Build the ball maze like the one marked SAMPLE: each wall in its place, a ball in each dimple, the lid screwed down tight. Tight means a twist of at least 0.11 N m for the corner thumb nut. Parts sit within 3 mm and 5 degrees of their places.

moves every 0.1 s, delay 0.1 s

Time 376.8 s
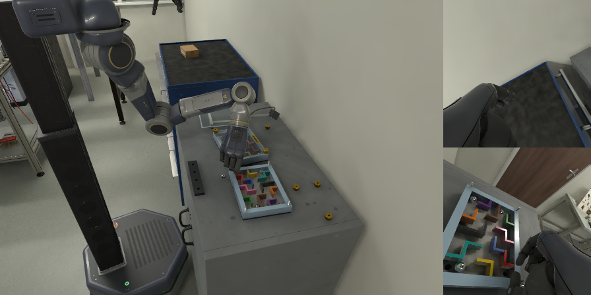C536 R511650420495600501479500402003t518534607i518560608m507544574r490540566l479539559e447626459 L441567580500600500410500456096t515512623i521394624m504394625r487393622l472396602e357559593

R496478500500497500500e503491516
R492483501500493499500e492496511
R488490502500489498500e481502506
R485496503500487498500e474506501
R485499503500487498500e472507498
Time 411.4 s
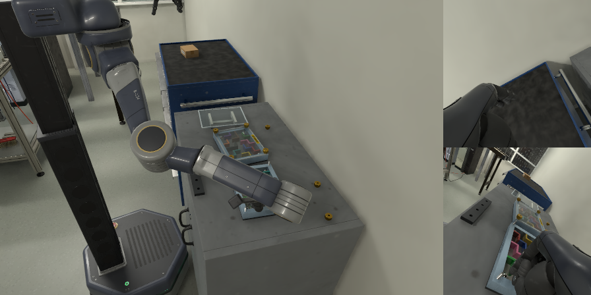C536 R521650384488597523488476596000t521544580i517548625m506543575r490540567l478539560e464593371 L442567580500600500410500456096t515512623i521394624m504394625r487393622l472396602e357559593

hold
hold
R499495499
R499490500
R499487500
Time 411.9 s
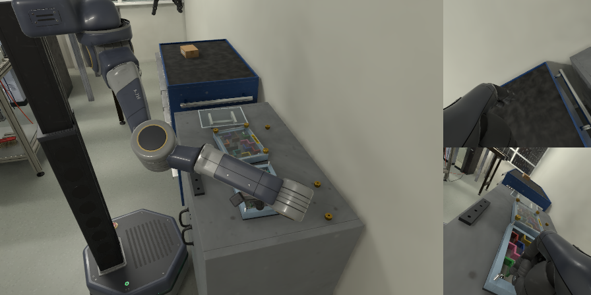C536 R521649384488597523488476596000t521544580i517548625m506543575r490540567l478539560e464592371 L441567580500600500410500456096t515512623i521394624m504394625r487393622l472396602e357559593

R497486502500501500500
R491489509499506500500
R484493516497511499500
R478494521496515499500
R476493525497517499500
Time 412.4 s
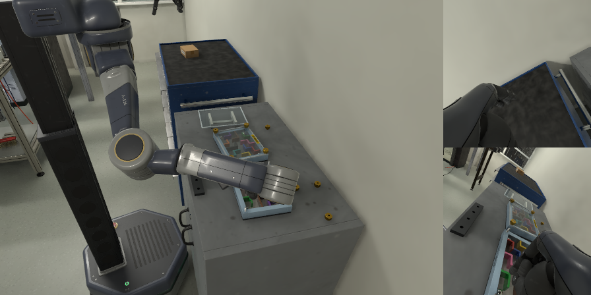C536 R515643390492598520503480598000t521544580i517548625m506543575r490540567l478539560e448598366 L442567580500600500410500456096t515512623i521394624m504394625r487393622l472396602e357559593

R475492528497517499500
R475493528496517499500e454524510
R476494528496517499500
R476496529496517500500
R477498529496517500500
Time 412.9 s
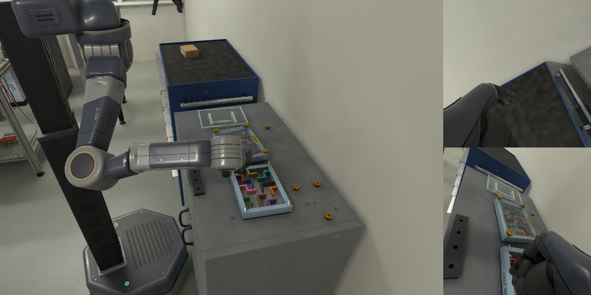C536 R504640404499599514531487594000t521544580i517548625m506543575r490540567l478539560e427608370 L441567580500600500410500456096t515512623i521394624m504394625r487393622l472396602e357559593

R478500531496516500500
R477500535495516501500
R477499540495516501500
R478498544494515502500
R479498546494513502500
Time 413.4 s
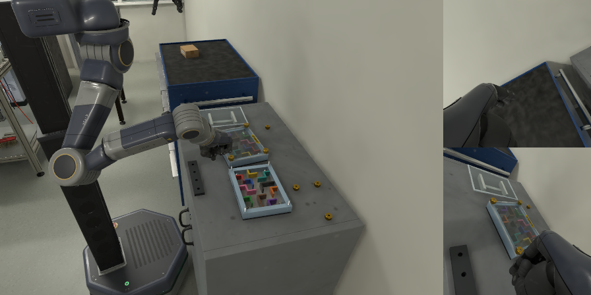C536 R491640426501600503561497579000t521544580i517548625m506543575r490540567l478539560e408618384 L441567580500600500410500456096t515512623i521394624m504394625r487393622l472396602e358559593

R482499547497509501500
R485500548499506500500
R489501548500501500500
R494501549501497500500
R499500549500492500500
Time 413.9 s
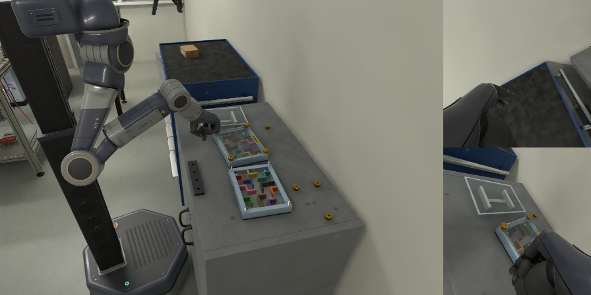C536 R484640453500600500567500574000t521544580i517548625m506543575r490540567l478539560e412624392 L441567580500600500410500456096t515512623i521394624m504394625r487393622l472396602e357559593

R502500548500488500500
R506499546500485500500
R508499542500484500500
R507499536500484500500
R507499531500485500500
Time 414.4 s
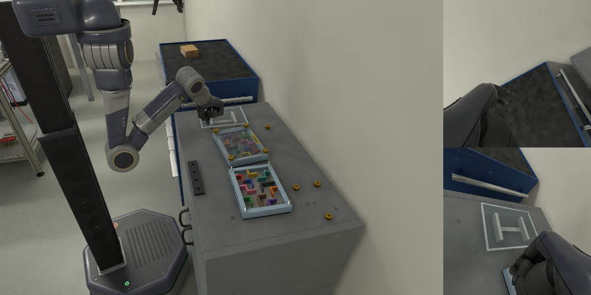C536 R488641477500600500545501590000t521544580i517548625m506543575r490540567l478539560e423635428 L442567580500600500410500456096t515512623i521394624m504394625r487393622l472396602e357559593

R509498529501485500500e508492567
R511498528501484500500
R513499527500483500500
R512499528500482499500
R512498528501482499500
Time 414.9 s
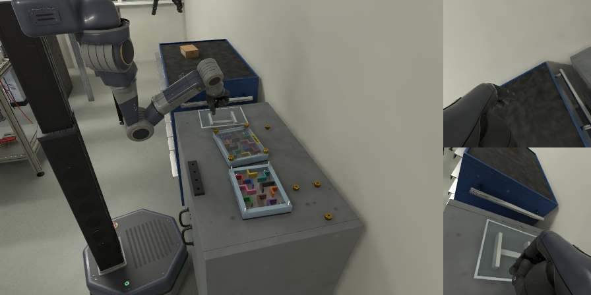C536 R493640492499600500518501598000t521544580i517548625m506543575r490540567l478539560e429631454 L441567580500600500410500456096t515512623i521394624m504394625r487393622l472396602e357559593

R512498528501483500500
R512499526500483500500
R510500524500484499500
R507500518501488499500
R503500508
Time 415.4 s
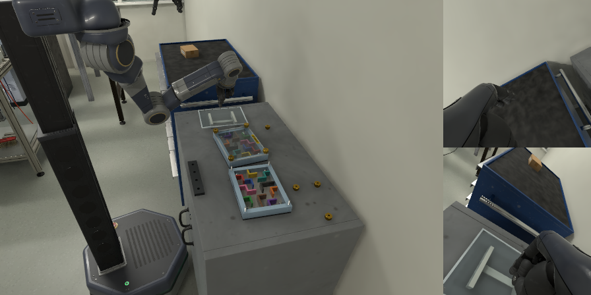C536 R500640508500600500484500599000t521544580i517548625m506543575r490540567l478539560e442622468 L441567580500600500410500456096t515512623i521394624m504394625r487393622l472396602e357559593

R500499501500499500500
hold
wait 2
R500500498
hold
R500500498
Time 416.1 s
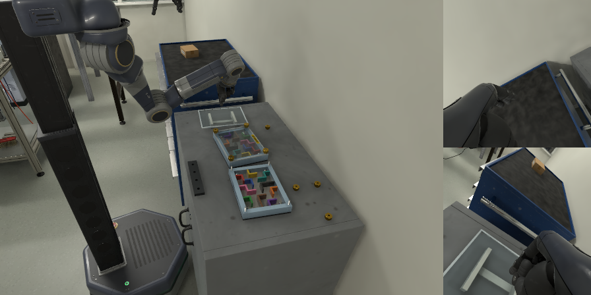C536 R500640508500600499483501599000t521544580i517548625m506543575r490540567l478539560e442622468 L441567580500600500410500456096t515512623i521394624m504394625r487393622l472396602e357559593

hold
R499500498
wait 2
Rt499500508i499511503m500501503
Rt497489529i498538503m499510521r500501512l500499504
Rt496462541i501566493m498542539r498521539l499505527
Rt496433525i502566481m498573532r497565545l495537545
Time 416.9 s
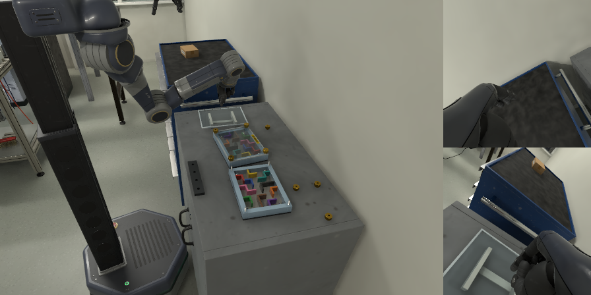C536 R500640508500600499483501599005t519540600i515571629m505548589r490540574l478538563e442622468 L441567580500600500410500456096t515512623i521394624m504394625r487393622l472396602e357559593

Rt496432498i504545479m499571512r497583524l488574528
Rt497457486i504520485r500563501l493579495
Rt498482487i503507493m500519493r501527492
Rt500494494m500508496r501512493l502518485
R500500499l501505494
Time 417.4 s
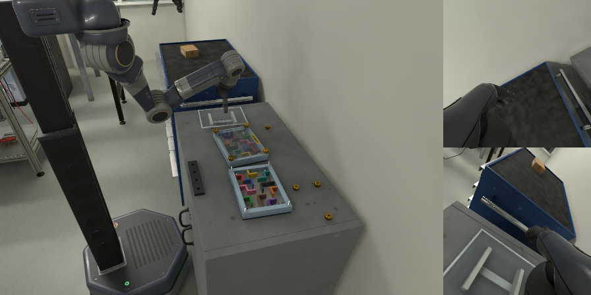C536 R500640508500600499483501599096t514466609i521629608m504626611r487624609l468620589e442622468 L441567580500600500410500456096t515512623i521394624m504394625r487393622l472396602e357559593

R500507499t501499499
R499515499501500500500l500501499
R499519499
R498520499
R499522499e493504495
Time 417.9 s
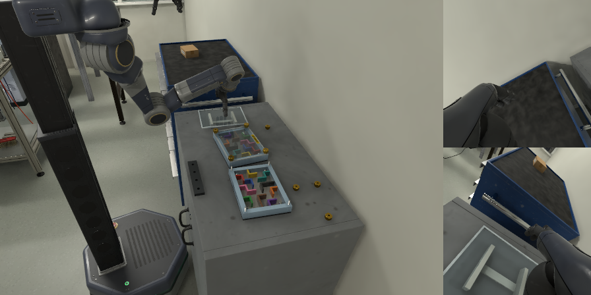C536 R500646508500600500483500599096t515464606i521629607m504630609r488630604l469625583e441624466 L441567580500600500410500456096t515512623i521394624m504394625r487393622l472396602e357559593

R500522499
R500514499
R500505499
hold
hold
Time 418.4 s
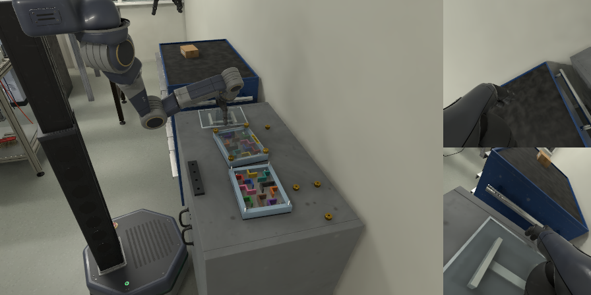C536 R500655509499600500483500599096t515464606i521629607m504630609r488630604l469625583e439625464 L441567580500600500410500456096t515512623i521394624m504394625r487393622l472396602e357559593

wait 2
R498503497501500499500
R497506496
R497507497
R498505498
R499504498
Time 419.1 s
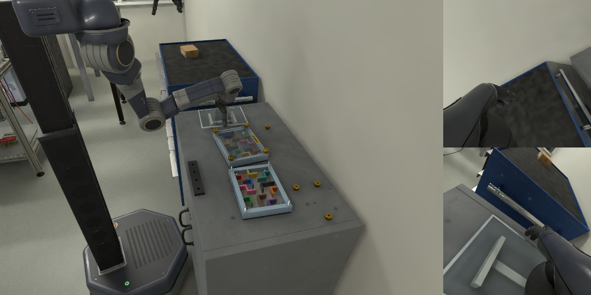C536 R499657508501600501483499599096t515464606i521629607m504630608r488630604l469625583e437627462 L441567580500600500410500456096t515512623i521394624m504394625r487393622l472396602e357559593

R499504498
hold
hold
hold
R500501499
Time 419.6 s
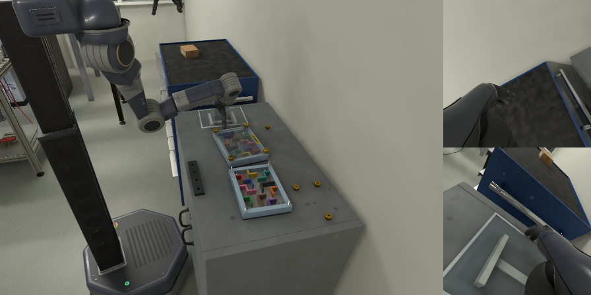C536 R499658508500600501483499599096t515464606i521629607m504630608r488630604l469625583e437627461 L441567580500600500410500456096t515512623i521394624m504394625r487393622l472396602e357559593

R500502500t500503504i500496504m500496504r500496504l501496505
Rt500504504m500495504r500495505l502496505
Rt500500499i500496504m500495505l502496505
Rt500501500i500499501m500499501r500495505l501496504
Rt500506504i500497502m500499500r500499500l501497503
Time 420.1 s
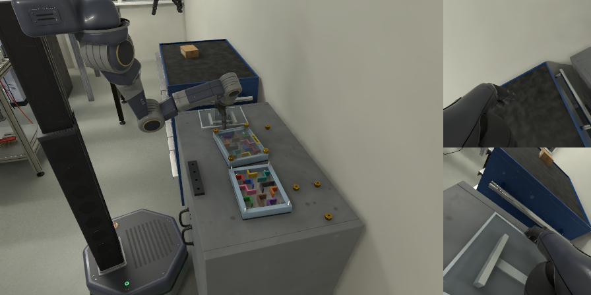C536 R499659508501600501483499599096t515464607i521627610m504626613r488627609l471620589e437627461 L441567580500600500410500456096t515512623i521394624m504394625r487393622l472396602e357559593

R500501498t500508506i500497501r500499500
Ri500497502m500498501r500499500l500499501
Rm500497501r500500499
Rt499506504i500496502
hold
Rr500501500
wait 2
R499498499
R499495499r500498501
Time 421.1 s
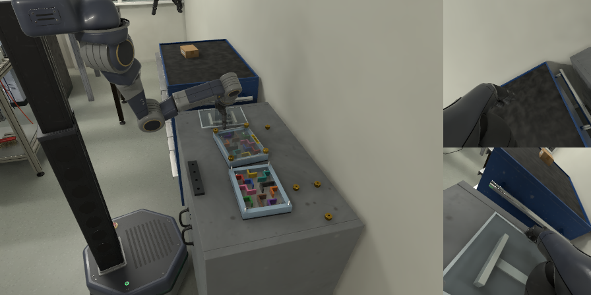C536 R499659508501600500483500599096t515466609i521627609m504626612r487628607l471617592e437627461 L441567580500600500410500456096t515512623i521394624m504394625r487393622l472396602e357559593

R499494499
R500494499i500497502m500497501
R500495499i500497502m500497502
Rt500503502i500497502m500497502l500499501
Rt500503502m500497501
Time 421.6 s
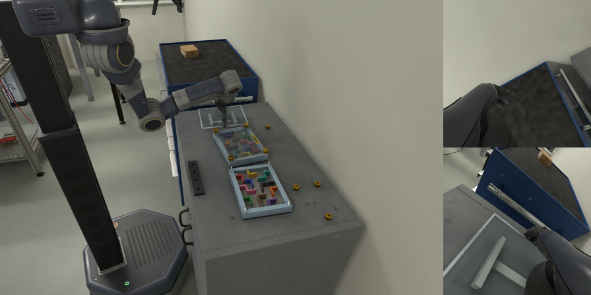C536 R499656508500600501483499599096t515471612i521623612m504623614r487626608l471617592e437627462 L441567580500600500410500456096t515512623i521394624m504394625r487393622l472396602e357559593

Rt500506504i500496502m500499500
R499501498t500506504m500499500
R499503498t500503502i500499501m500501500l500501499
R499506498t500496497i500504498m500505497r500503498l499506494
R499507498t501492493i500507495m500508495r500505496l498507492
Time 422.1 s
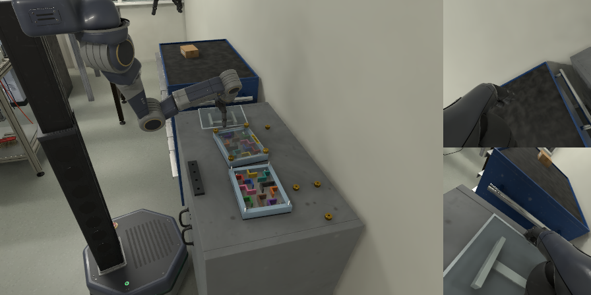C536 R499656508501600501483499599096t515472614i521622612m504622614r487626608l471617593e437627462 L441567580500600500410500456096t515512623i521394624m504394625r487393622l472396602e357559593

Rt501492493i500507495m500507495l498506493
R500502499t501494494l499503496
Rt500496497i500501499l499503496
Rt500498498
hold
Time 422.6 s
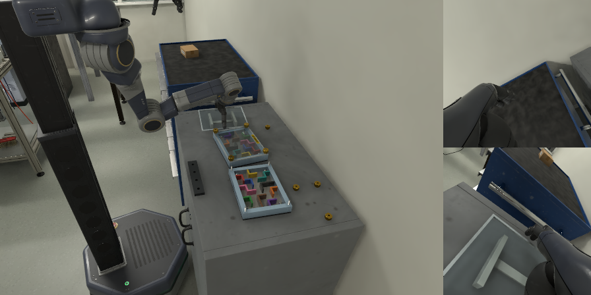C536 R499658508500600501483500599096t515463605i521630607m504630609r487631604l470623586e437627461 L441567580500600500410500456096t515512623i521394624m504394625r487393622l472396602e357559593

hold
hold
R499498499t500499500
R499496499
R499496499t500500501
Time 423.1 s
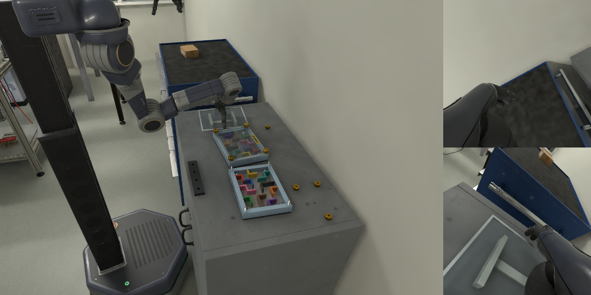C536 R499658508500600501483499599096t515463605i521629607m504630608r487631604l470623586e437627461 L441567580500600500410500456096t515512623i521394624m504394625r487393622l472396602e357559593

R500496498t499500501
R500496498
R500496499t500501500
R500496499t499501500
R499496499t500501500
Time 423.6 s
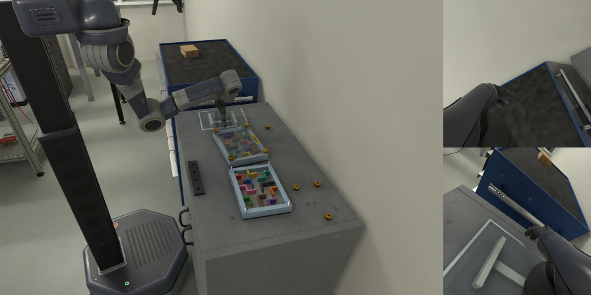C536 R499656508500600501483499599096t514463606i521629607m504630608r487631604l470623586e437627462 L441567580500600500410500456096t515512623i521394624m504394625r487393622l472396602e357559593

R499496499t501500500
R499496499t501500500
R500496498
R500496498
R500492499
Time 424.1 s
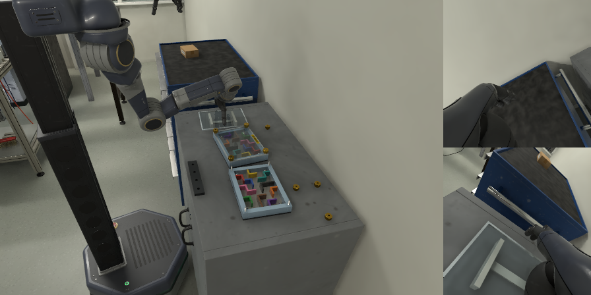C536 R499654508500600501483499599096t515463606i521629607m504630608r487631604l470623585e438626462 L441567580500600500410500456096t515512623i521394624m504394625r487393622l472396602e357559593

R499487499
R499482499e503495509
R500479499e504493511
R500478500e505493510
R500478499e506494509
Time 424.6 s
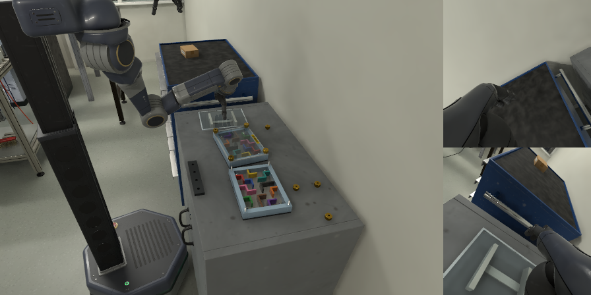C536 R499646508500600501483499599096t515463606i521629607m504630608r487631604l470623585e439624465 L441567580500600500410500456096t515512623i521394624m504394625r487393622l472396602e357559593

R499487498e504496506
R499495498
hold
hold
R500500499
Rt500502502i499497503m500493503r500498501
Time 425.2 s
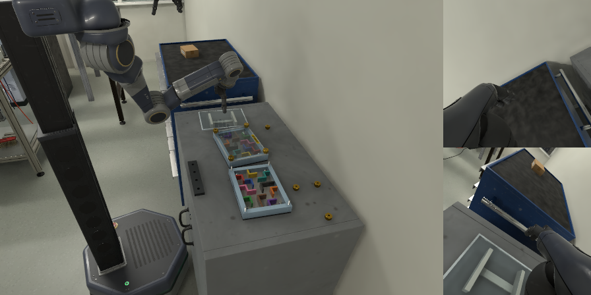C536 R499641508500600501483499599096t515463606i521629607m504630608r487631604l470623585e441623468 L441567580500600500410500456096t515512623i521394624m504394625r487393622l472396602e357559593

Rt501509508i497490509m500461507r499481507l500494506
Rt501516513i495486512m501428490r500435504l504460520
Rt498521514i496477514m502428466r502419477l508426504
Rt500515509i498484508m502456460r503437454l508427468
Rt501509504i499491504r502474462l504459456
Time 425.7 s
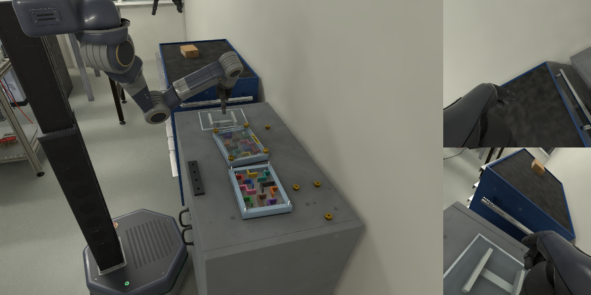C536 R499641508500600501483499599084t514482621i516610622m505551590r488554597l476562601e441623468 L441567580500600500410500456096t515512623i521394624m504394625r487393622l472396602e357559593

Rt501503501r501494481l502490473
Rm500499498
Rr501500498l501500498
Rr500500498l501500498
R500498501501500499500r500500499
R500495505502499499500l500500498
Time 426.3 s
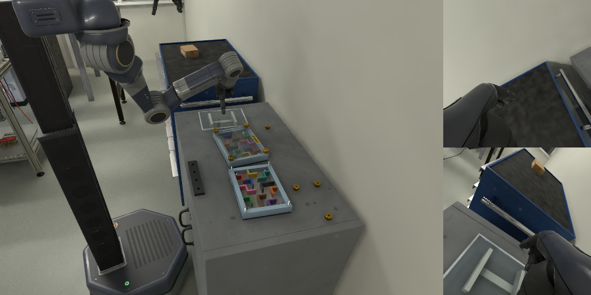C536 R499641508500600501483499599072t515487623i515606624m506544574r490541567l479539562e441623468 L441567580500600500410500456096t515512623i521394624m504394625r487393622l472396602e357559593

R501491510503498499500e506498501
R502487514505497499500e510497501
R503483518506496499500e512496502
R503479522507495498500e515495502
R502477524507494498500e517494502
